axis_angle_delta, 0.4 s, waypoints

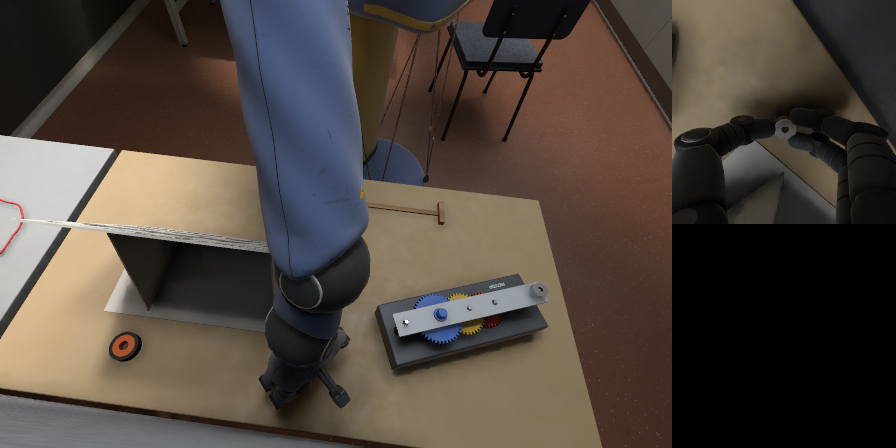R 390 -995 842, 0 0 -100, -28 -96 0, 14, tips 0 -21 158, 15 16 161, -15 16 160. Base. Camera 465 -1059 1472, -29 45 -85, 80 59 4

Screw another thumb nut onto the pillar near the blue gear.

position: 2.7 2.6 8.8; rotation: -0.03 0.06 1.00 0.8; gripper: 0.0; thumb: 0.0 0.3 -0.1; index: 0.0 -0.4 -0.2; middle: 0.0 -0.2 -0.1
base: 0.0 0.0 0.0
